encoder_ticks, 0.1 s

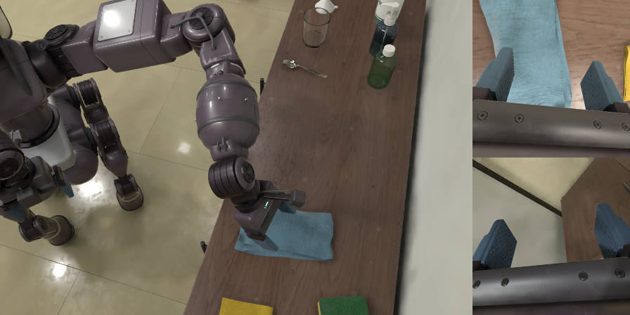R joints 135 35 -54 112 -83 113 -72, 587 75 956, 0 0 -100, 0 100 0, 94. L joints -26 125 71 86 -107 67 68, 853 483 893, 45 34 -82, 57 -82 -2, 80. Torso joints 10. Camera 1108 295 1691, -48 20 -85, 47 88 -5
3583,2442,1432,3319,1102,3329,1226,94,1748,3469,2858,3027,826,2811,2825,80,10

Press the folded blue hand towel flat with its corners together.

3582,2442,1432,3319,1102,3328,1226,94,1753,3457,2856,3077,852,2784,2764,80,10
